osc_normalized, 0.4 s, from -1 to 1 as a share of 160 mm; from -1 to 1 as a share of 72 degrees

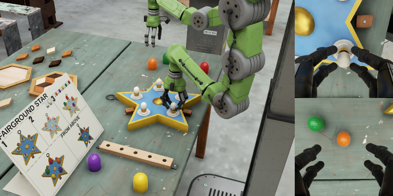R 559 -388 176, 0 0 -100, 0 100 0, 82, tips 18 -49 147, 18 49 147, -18 49 147, -18 -49 147. L 319 35 86, 0 1 -100, -100 5 0, 24, tips 19 20 146, 18 -20 147, -18 -20 146, -18 20 147. Base. Camera 30 1187 941, 28 -77 -57, -94 -34 0

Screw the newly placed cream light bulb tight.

[0.000, 0.000, 0.000, 0.000, 0.000, 0.000, -0.30, 0.000, 0.000, 0.000, 0.000, 0.000, 0.000, 0.000, 0.000, 0.000, 0.000, 0.000, 0.000, 0.000, -0.001, 0.005, 0.000, 0.000, 0.003, 0.76, 0.000, -0.025, 0.008, 0.000, 0.037, 0.000, 0.000, 0.025, 0.007, 0.000, -0.041, 0.005, 0.000, 0.000, 0.000]
